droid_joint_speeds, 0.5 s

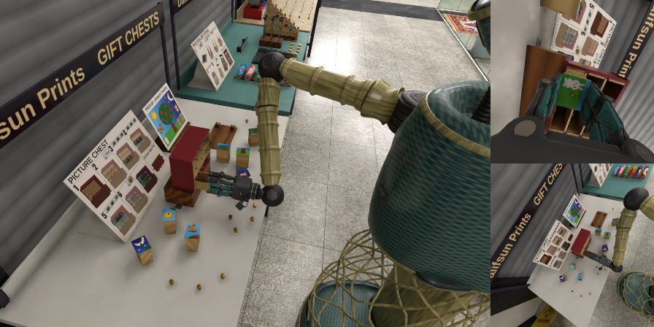R joints 93 38 37 124 -19 105 43, 704 -231 109, 97 -22 0, 0 0 100, 45. Torso joints 704. Base. Camera 621 647 987, -3 -75 -66, -100 0 5

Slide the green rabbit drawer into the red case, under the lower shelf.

[0.01, 0.00, 0.01, -0.04, 0.01, -0.05, 0.01, 0.68, 0.000, 0.000, 0.000, 0.000]
